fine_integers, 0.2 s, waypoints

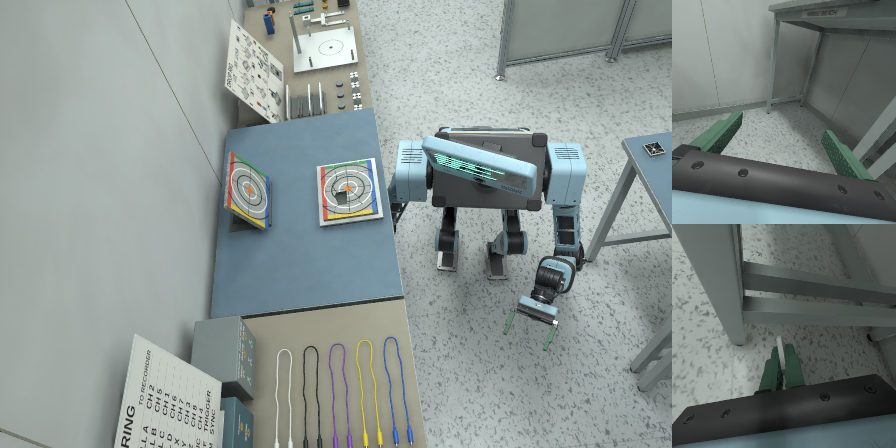R 608 -371 169, 71 -11 -70, 26 -87 41, 5. L 673 134 598, 92 -34 -20, -36 -93 -7, 110. Base. Camera 1355 -106 2158, -55 -22 -80, -16 97 -15
60770,-37132,16873,25870,5910,10442,546,67268,13449,59808,22533,-4854,18556,11000,0,0,0

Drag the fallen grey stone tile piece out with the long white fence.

61878,-36702,16833,25867,5615,10376,0,67365,13495,59807,22633,-4666,18445,11000,-786,107,-59
